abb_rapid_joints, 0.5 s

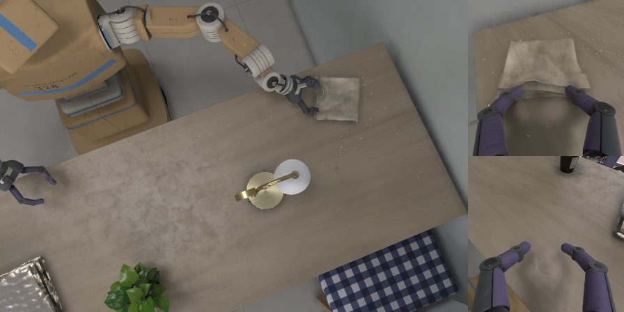R joints 130 44 -78 122 -72 1 -132, 486 -141 837, 56 44 -70, 62 -79 0, 50, tips 0 -33 146, 0 33 146. L joints 132 67 -113 54 -62 -31 -141, 501 798 767, 35 71 -62, 89 -45 -1, 71, tips 0 40 146, 0 -47 147. Torso joints 169. Camera 772 382 1937, -16 6 -99, 36 93 0
T_ROB_R: MoveAbsJ [130.2,44.0,-78.2,122.1,-71.8,0.6,-132.2], vmax, fine, tool0;
T_ROB_R: g_MoveTo 49.8;
T_ROB_R: Set_thumb [0.0,-33.4,145.6];
T_ROB_R: Set_index [0.0,33.0,146.3];
T_ROB_L: MoveAbsJ [131.7,66.8,-113.1,54.1,-61.5,-30.8,-140.7], vmax, fine, tool0;
T_ROB_L: g_MoveTo 70.7;
T_ROB_L: Set_thumb [0.0,40.2,146.2];
T_ROB_L: Set_index [0.0,-47.1,146.9];
Set_torso [168.8];

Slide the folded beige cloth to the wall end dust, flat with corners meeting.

T_ROB_R: g_MoveTo 50.1;
T_ROB_R: Set_thumb [0.0,-33.6,145.6];
T_ROB_R: Set_index [0.0,32.7,146.1];
T_ROB_L: MoveAbsJ [130.3,65.5,-113.7,47.3,-58.0,-27.1,-145.4], vmax, fine, tool0;
T_ROB_L: g_MoveTo 70.8;
T_ROB_L: Set_thumb [0.0,39.5,146.4];
T_ROB_L: Set_index [0.0,-46.9,146.9];
